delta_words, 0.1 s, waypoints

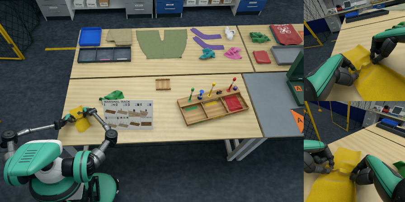R -620 1710 919, -38 91 -19, -38 4 93, 0, tips 15 38 126, 17 52 126, 7 43 69, -10 40 62, -21 40 56. L -696 1712 873, 40 91 12, 28 0 -96, 0, tips 17 -42 122, 17 -56 124, 7 -45 63, -10 -43 56, -22 -42 51. Base. Camera 1725, 0 84 53, 100 0 0

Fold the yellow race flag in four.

R down 1 tipaway 0t505540479i508463478m500500500r500500498l501500499 L right 0 cw 1t503471484i506531482m500500500r500501501l500500500 B500500500
